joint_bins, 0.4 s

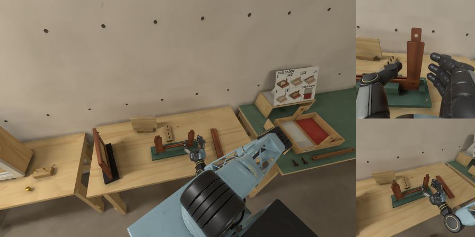R joints 87 103 23 114 -56 -85 45, 511 -346 141, 91 -42 -7, -42 -91 1, 67, tips 0 -47 176, 30 44 178, 0 44 178, -30 43 178. Torso joints 849. Camera 3 157 1179, 54 -39 -74, -59 -81 0

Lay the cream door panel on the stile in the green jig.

123 92 129 171 172 147 102 112 128 128 128 128 128 128 128 128 128 128 128 128 128
